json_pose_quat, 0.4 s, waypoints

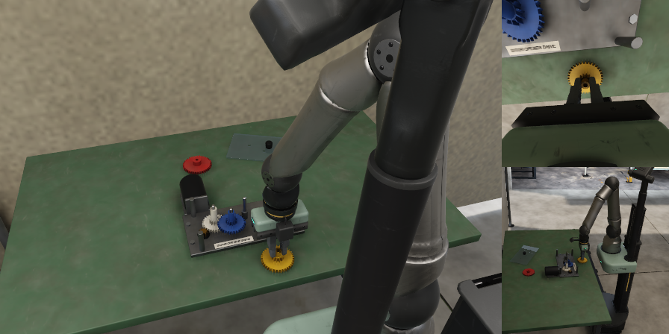R 291 116 33, 0 0 -100, 1 -100 0, 15. Base. Camera -287 332 750, 76 -20 -62, -26 -97 0
{"arm": {"position": [0.291, 0.116, 0.033], "rotation": [0.002, 1.000, 0.004, 0.001], "gripper": 0.015}, "base": [0.000, 0.000, 0.000]}

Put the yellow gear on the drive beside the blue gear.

{"arm": {"position": [0.290, 0.116, 0.042], "rotation": [-0.001, 1.000, 0.001, 0.002], "gripper": 0.000}}
